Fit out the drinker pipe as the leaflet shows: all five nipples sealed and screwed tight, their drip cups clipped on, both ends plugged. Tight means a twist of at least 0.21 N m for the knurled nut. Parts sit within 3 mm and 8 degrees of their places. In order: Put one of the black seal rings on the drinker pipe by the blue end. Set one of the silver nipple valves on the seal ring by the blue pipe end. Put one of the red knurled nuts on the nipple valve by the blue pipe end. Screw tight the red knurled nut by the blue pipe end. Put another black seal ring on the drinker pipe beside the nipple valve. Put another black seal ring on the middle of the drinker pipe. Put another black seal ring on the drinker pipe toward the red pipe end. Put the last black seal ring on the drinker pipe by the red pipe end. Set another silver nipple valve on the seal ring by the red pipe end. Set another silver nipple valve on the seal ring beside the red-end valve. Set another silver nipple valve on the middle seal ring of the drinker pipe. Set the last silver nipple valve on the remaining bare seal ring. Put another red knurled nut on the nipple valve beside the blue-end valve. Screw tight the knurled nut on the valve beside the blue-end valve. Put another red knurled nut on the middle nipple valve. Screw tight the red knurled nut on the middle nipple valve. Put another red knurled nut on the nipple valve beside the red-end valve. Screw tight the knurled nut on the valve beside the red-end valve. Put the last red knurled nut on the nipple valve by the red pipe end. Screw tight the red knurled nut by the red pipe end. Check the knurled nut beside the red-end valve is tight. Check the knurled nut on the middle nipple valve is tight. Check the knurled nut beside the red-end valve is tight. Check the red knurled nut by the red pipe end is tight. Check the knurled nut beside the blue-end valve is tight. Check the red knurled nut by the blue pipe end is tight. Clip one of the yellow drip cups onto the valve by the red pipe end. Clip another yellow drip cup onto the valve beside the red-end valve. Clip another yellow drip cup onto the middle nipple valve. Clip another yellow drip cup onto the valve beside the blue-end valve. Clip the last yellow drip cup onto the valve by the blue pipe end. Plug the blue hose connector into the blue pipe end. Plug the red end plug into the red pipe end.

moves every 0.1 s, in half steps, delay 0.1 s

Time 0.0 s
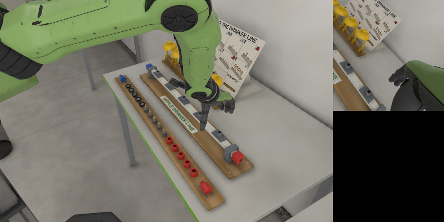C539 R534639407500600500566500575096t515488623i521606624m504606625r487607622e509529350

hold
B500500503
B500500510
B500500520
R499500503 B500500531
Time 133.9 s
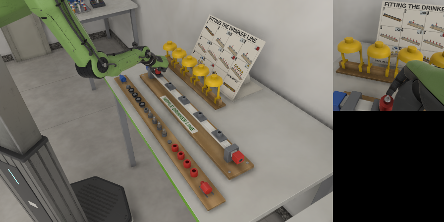C539 R481673540482588543592500539018t514524624i515570625m507544566r490541558e435609446

R499498504482484491500m499500506r500499506
R498498507477478488500m500501504r500499505
R497500505476476489500r500499503
R497498505477474486500
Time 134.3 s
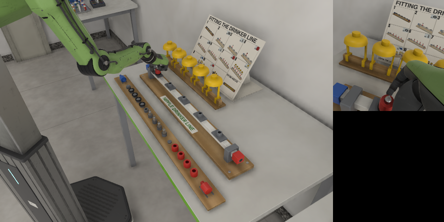C539 R481673540483594530587500549019t515523624i515571625m506543573r490541565e436608449

R499498504479474486500
R499500503481472485500
R497498503481472485500
R497500503483472486500
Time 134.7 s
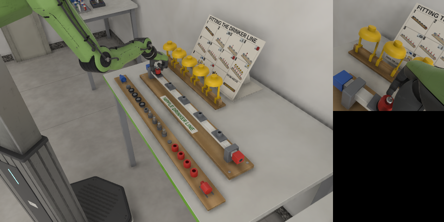C539 R481673540489599513576500565019t515523624i515571625m507544573r490540566e436607453

R497500503485472486500
R497500503486470483500
R497500503486468483500
R497500503488470483500
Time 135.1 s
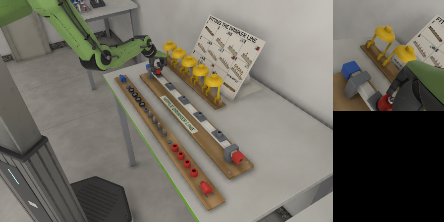C539 R481673540499600501561500579019t515523624i515571625m507544573r490540566e436607456

R494500502488470483500
R494500502490470482500
R496500501490470482500
R496500501492470481500
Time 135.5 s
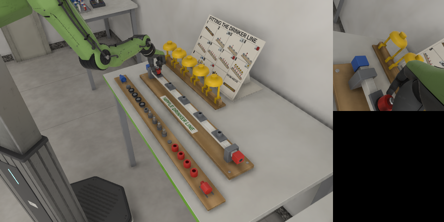C539 R481673540512599494542500591019t515523624i515571625m507544573r490540566e436606457

R496500499494470481500
R496502499494470479500
R496502499495470478500
R496500499495472478500
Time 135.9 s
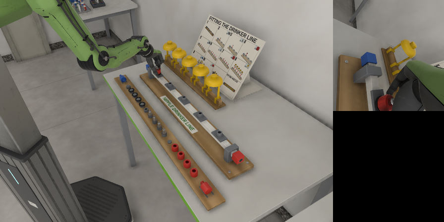C539 R481673540527596494522500598019t515523624i515571625m507544573r490540566e434607456

R495502497497472478500
R495502497499472475500
R495502497499472475500
R496500499501476477500
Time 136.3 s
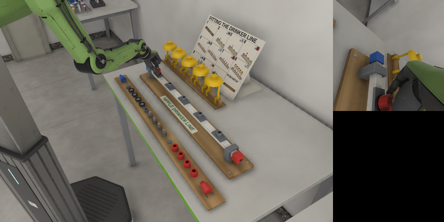C539 R481673540544590499501500600019t515523624i515571625m507544574r490540566e432608453

R496502499500480481500
R497502499501488489500
R500500500501496496500
R500500500
